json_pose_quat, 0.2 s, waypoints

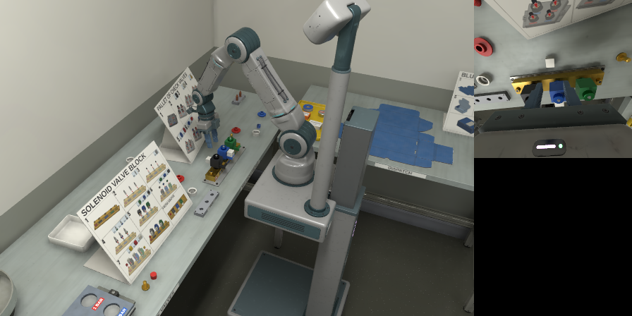R 456 -85 110, -18 0 -98, -1 -100 0, 41. Base. Camera -262 1230 1148, 33 -73 -60, -91 -42 1
{"arm": {"position": [0.456, -0.085, 0.110], "rotation": [0.001, -0.996, 0.007, 0.092], "gripper": 0.041}, "base": [0.000, 0.000, 0.000]}

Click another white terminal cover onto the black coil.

{"arm": {"position": [0.469, -0.081, 0.060], "rotation": [0.002, -0.996, 0.012, 0.087]}, "base": [0.000, 0.000, 0.001]}
